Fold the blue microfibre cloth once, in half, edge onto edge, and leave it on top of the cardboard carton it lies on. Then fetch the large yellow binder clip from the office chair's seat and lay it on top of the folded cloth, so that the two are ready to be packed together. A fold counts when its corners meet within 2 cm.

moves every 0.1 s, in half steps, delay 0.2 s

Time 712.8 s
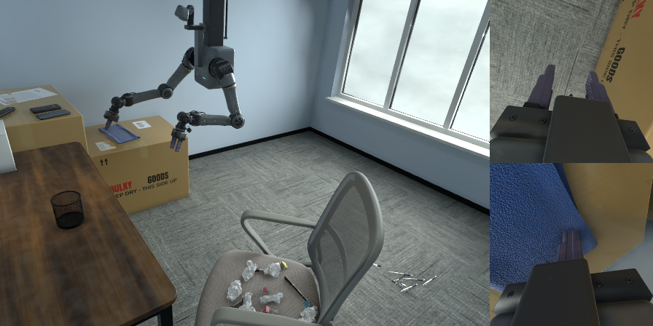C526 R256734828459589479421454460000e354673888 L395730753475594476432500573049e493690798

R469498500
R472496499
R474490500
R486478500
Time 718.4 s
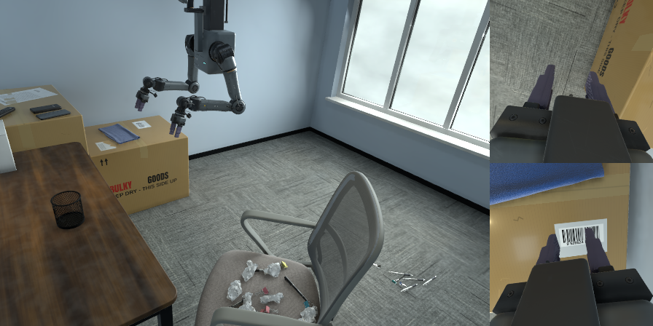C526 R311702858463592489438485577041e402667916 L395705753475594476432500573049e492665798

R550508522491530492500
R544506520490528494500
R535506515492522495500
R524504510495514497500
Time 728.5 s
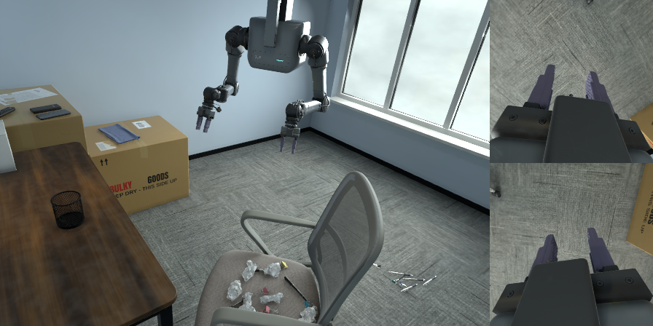C526 R444677711479594473422500562048e482637808 L562677655492594466403500522049e618636746

B524525506
B527528508
B530531509
B533534509
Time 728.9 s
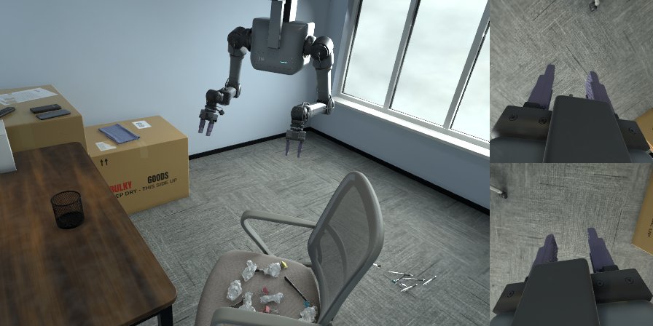C526 R450677697479594472421500561048e485637795 L569677643493594466402500521049e623636736

B536537509
B538540510
B540543511
B543545511
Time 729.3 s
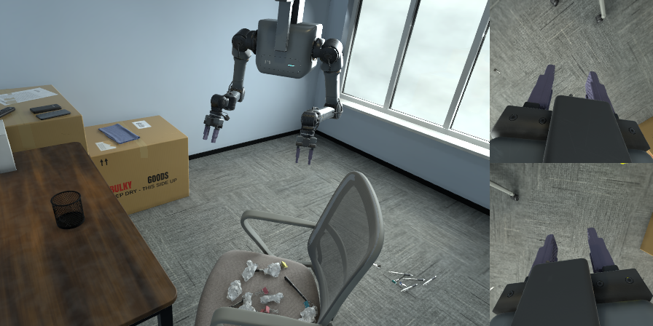C526 R459677675480594472419500558048e492637774 L580677624494594466402500518049e631636718

B545547512
B546548513
B548549513
B549550513
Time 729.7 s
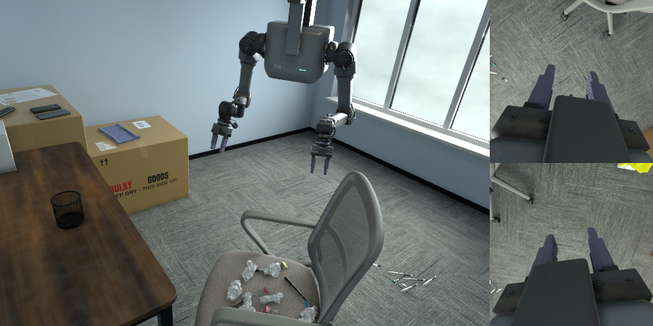C526 R473677646481594471417500556048e502637746 L595677599495594466401500515049e643636695

B549552513
B549552513
B549552513
B549551513
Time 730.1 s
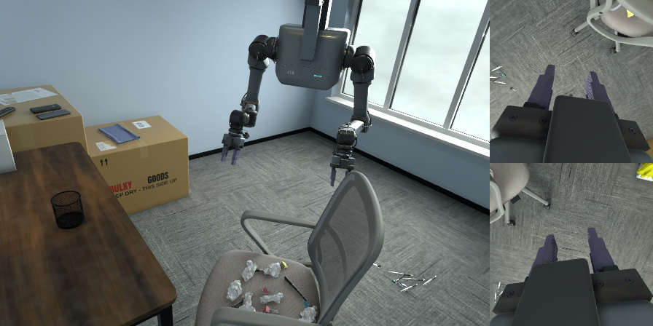C526 R489677613482594470415500552048e514637715 L613677572496594466401500511049e657636670

B548550513
B548550513
B546549513
B545547512
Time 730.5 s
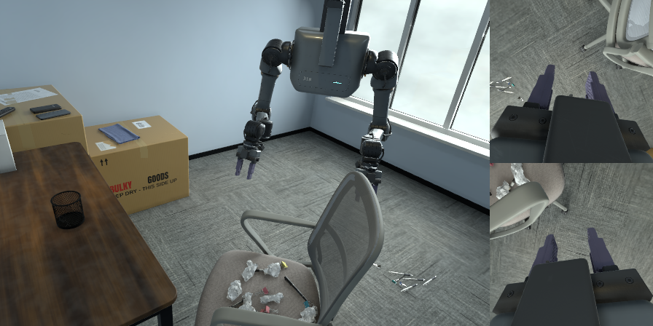C526 R507677581483594470413500549048e528637684 L633677545498594465400500506049e673636645

B543544511
B541542511
B538540510
B536538510
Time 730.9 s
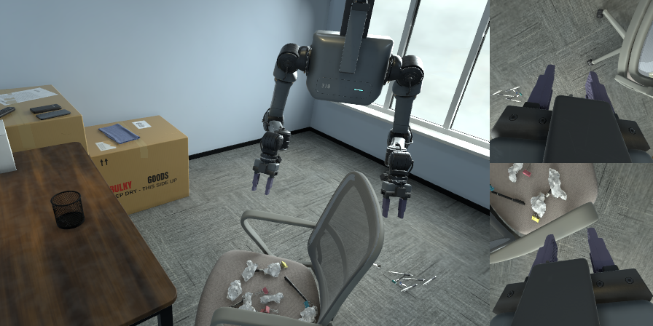C526 R525677552485594469411500545048e542637656 L652677521499594465400500503049e688636622

B533534509
B530531508
B527528507
B523524506
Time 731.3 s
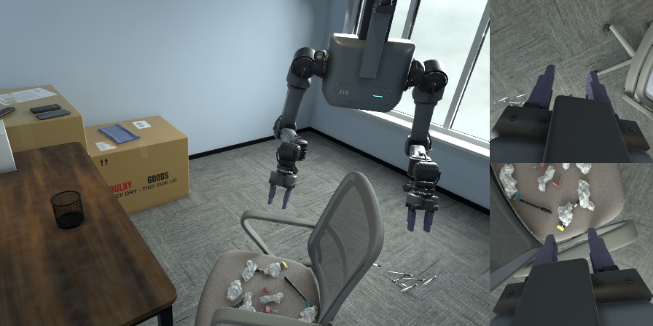C526 R541677529486594468409500542048e554637634 L669677502500594465400500500049e701636605

B519520505
B516516504
B512513503
B508509502
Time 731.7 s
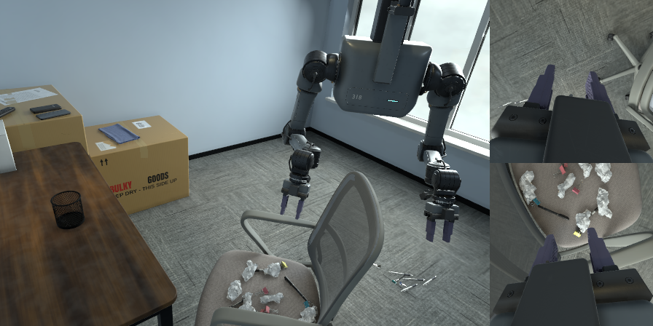C526 R551677515486594468409500541048e562637620 L679677490501594465400500498049e709636593

B504504502
hold
hold
hold
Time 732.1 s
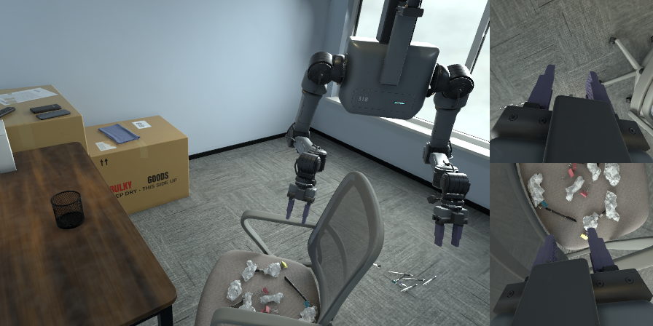C526 R555677510486594468408500540048e565637614 L683677486501594465400500497049e713636589

hold
hold
hold
hold
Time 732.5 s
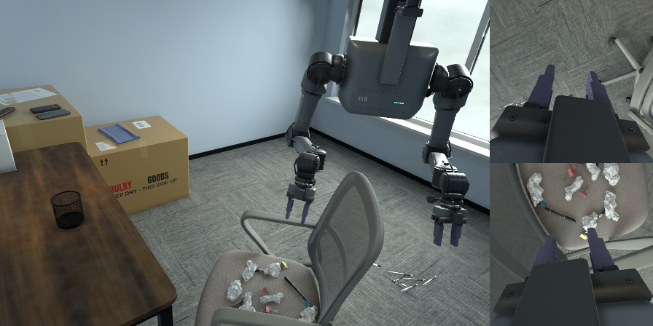C526 R554677510486594468408500540048e565637614 L683677486501594465400500497049e713636590

hold
hold
R499514504505504495500
R498530509510510490500
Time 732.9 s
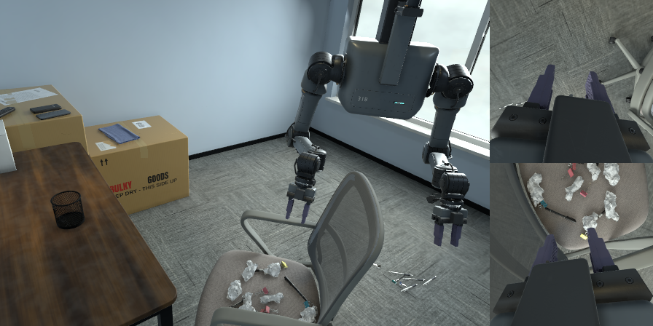C526 R554677510486594468408500540048e565637614 L683677486501594465400500497049e713636589

R498546513516514487500
R497554517521516484500
R495558517523518481500
R495558517521518482497
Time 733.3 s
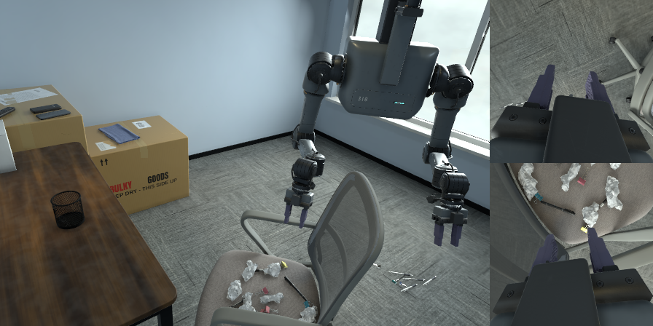C526 R554685512492597478412504547048e571638612 L683677486501594465400500497049e713636589

R495558517521518482500
R495558517523518481500
R495558517523518481500
R495556517521518482500
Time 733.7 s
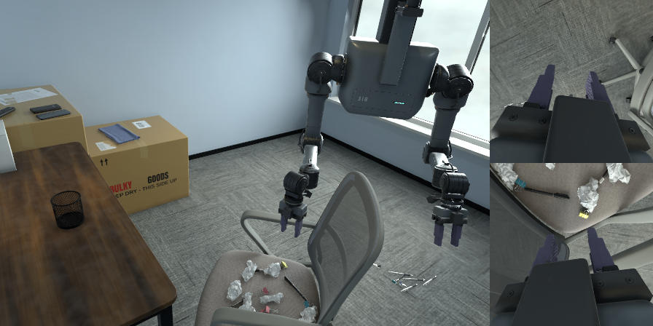C526 R553698516505600495421507560047e579639603 L683677486501594465400500497049e713636589

R497556517521518482500
R497556517523518483500
R497556515523518483500
R495554515521518482497
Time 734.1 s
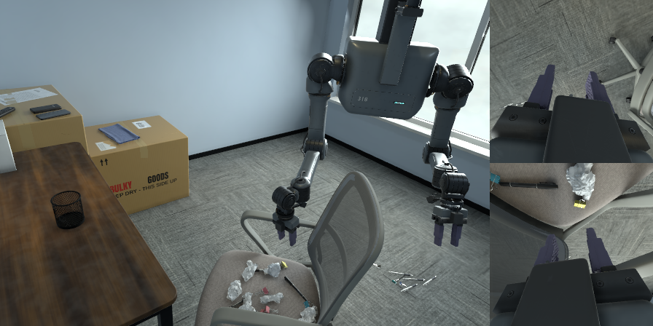C526 R552711520520597510431507572045e582639592 L683677486501594465400500497049e713636589

R497554515521518482500
R497552515519518484500
R496540511516514487500
R498526509510508490500
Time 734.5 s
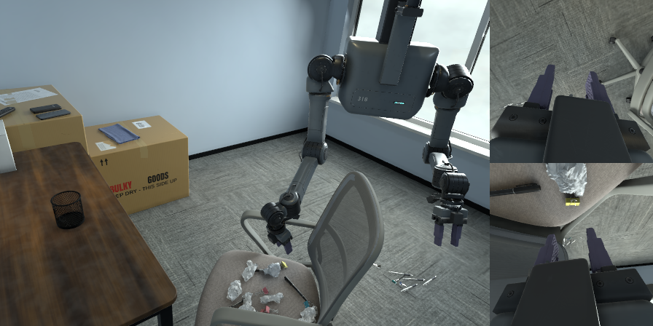C526 R551724524536590523442502582045e578638578 L683677486501594465400500497049e713636589

R499512504506504497500
R502504502502502500500
hold
R500500500
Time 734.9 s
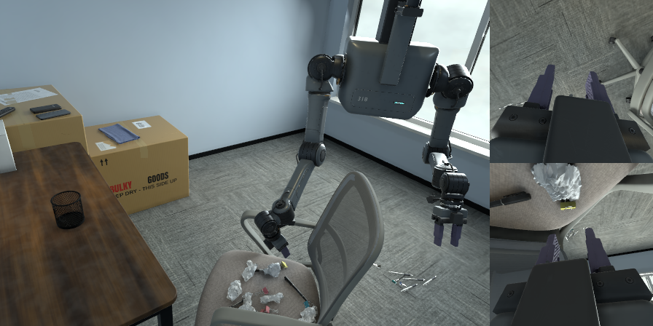C526 R551729525543586527447500585042e574636570 L683677486501594465400500497049e713636589

R500502500
R505514503
R511530506500502500500
R516542507
R516544507
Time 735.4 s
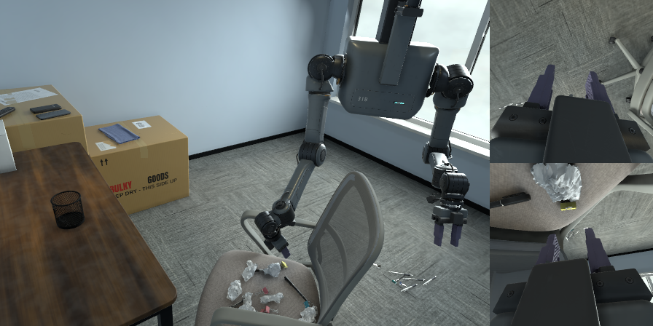C526 R552730525543586527448500585042e574636570 L683677486501594465400500497049e713636589

R513536506
R509528504500502500500
R507524505
R505520503
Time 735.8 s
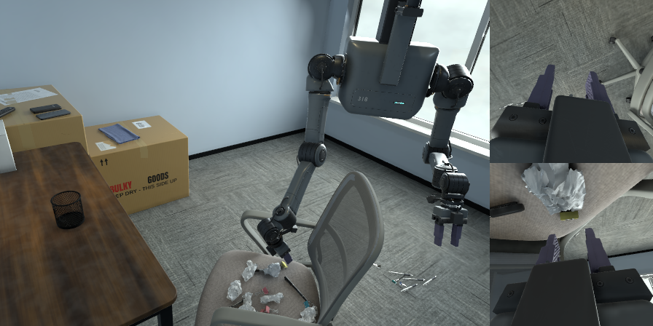C526 R555739527544586526448500586042e573634566 L683677486501594465400500497049e713636589

R502518502
R500518502
R500518502
R502516502
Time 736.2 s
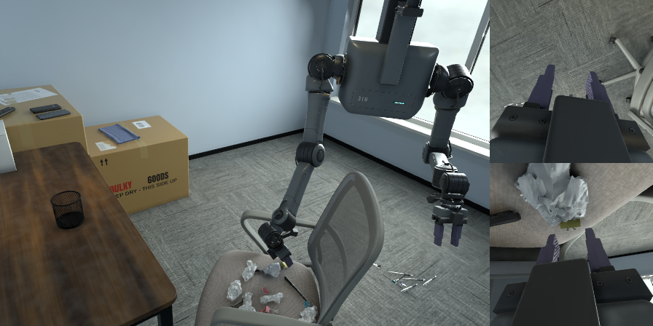C526 R556744528544586526449500586042e570633563 L683677486501594465400500497049e713636589

R502510500
hold
R500500500
hold
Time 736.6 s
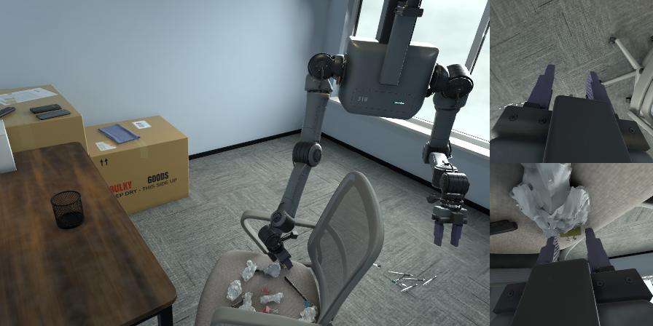C526 R557747528544586526449500586042e567632561 L683677486501594465400500497049e713636589

R500500500500500500460
R500500500500500500460
R500500500500500500460
R500500500
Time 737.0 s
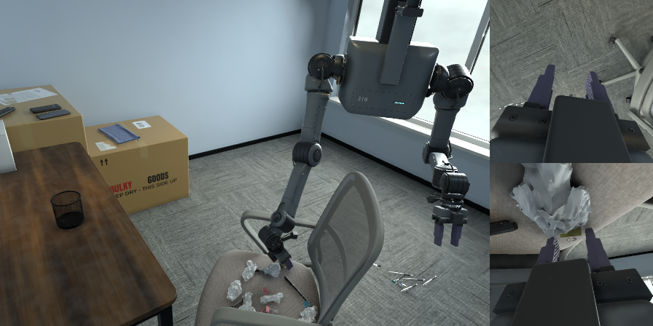C526 R557747528544586526449500586042e567632561 L683677486501594465400500497049e713636589

R500500500500500500471
hold
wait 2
Re505508517
hold
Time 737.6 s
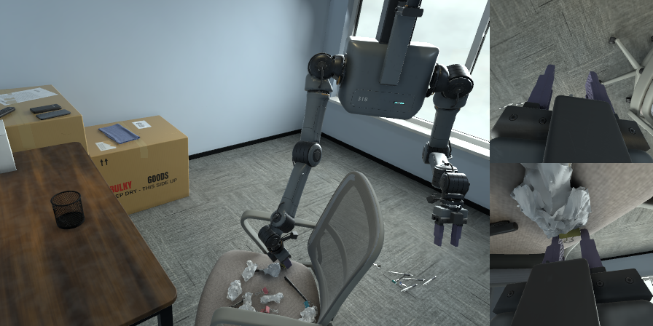C526 R557747528544586526449500586028e567632561 L683677486501594465400500497049e713636589

Re502508520
R510500498
R518498499
R524492498
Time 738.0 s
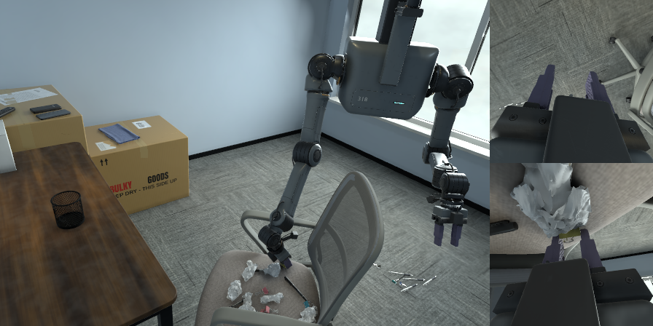C526 R557747528544586526449500586028e567633564 L683677486501594465400500497049e713637589

R520488498
R510476498
R498460498
R489454496500500500500
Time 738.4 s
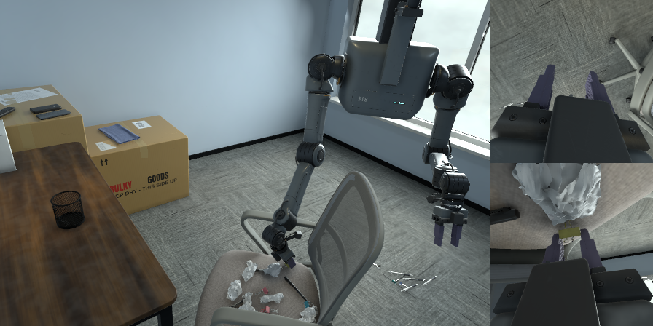C526 R561746528544586526449500586028e572635567 L683677486501594465400500497049e713637589

R482452493
R473448489500500500500
R469446487
R469440487498500502500
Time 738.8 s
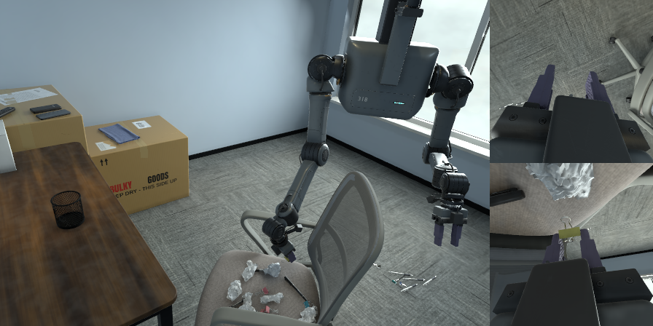C526 R559736527543586526449500586028e577637573 L683677486501594465400500497049e713637589

R477436488497500507500
R488430490496500511500
R496422491492500514500
R498416490491500516500e518506552
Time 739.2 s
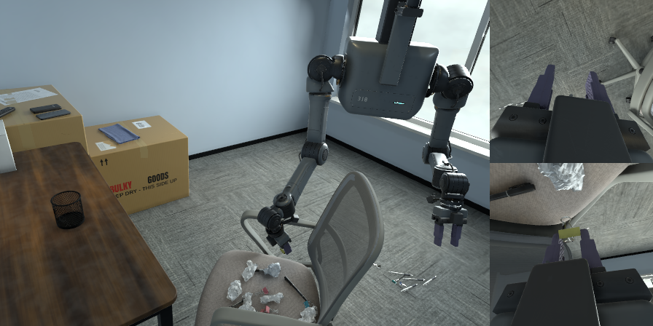C526 R553722524541588524449500586028e578638577 L683677486501594465400500497049e713637589

R500412492489500518500
R502408491489500518500
R502408491489500518500
R502408489489500518500
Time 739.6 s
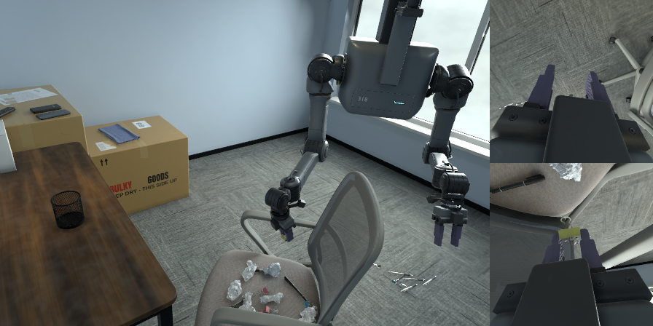C526 R552704522529594517449500586028e582639589 L683677486501594465400500497049e713637589

R502412489489500516500
R500430492490500514500
R499452494494500511500
R500474498
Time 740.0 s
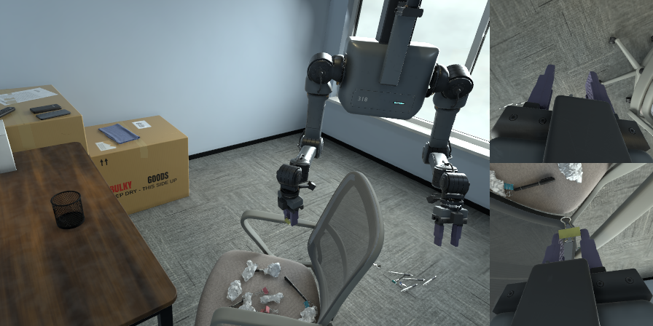C526 R553683519515598509449500586028e577640598 L683677486501594465400500497049e713637589

hold
hold
hold
R500500500 E496499
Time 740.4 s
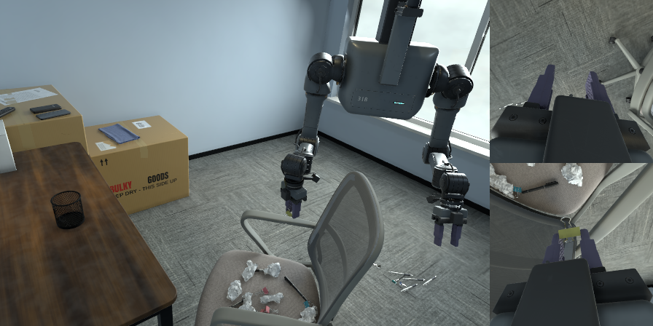C526 R553676519510599506449500586028e574640599 L683677486501594465400500497049e713637589

E478499
E449498
E416496
E387495
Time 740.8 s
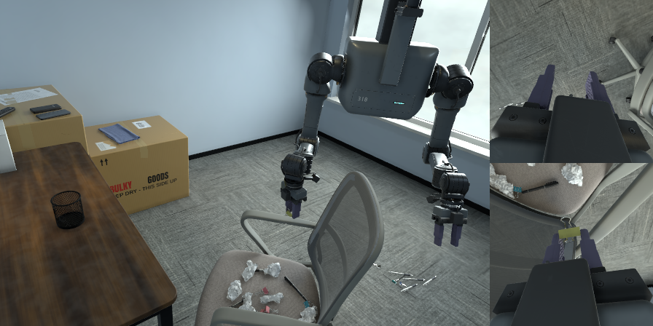C526 R553676519510599506449500586028e574640599 L683677486501594465400500497049e713636589

E367494
E358494
E361494
E376494
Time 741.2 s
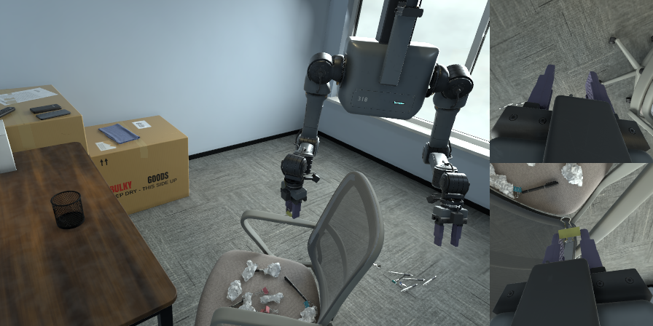C526 R553676519510599506449500586028e574640599 L683677486501594465400500497049e713636589

E402495
E436497
hold
hold
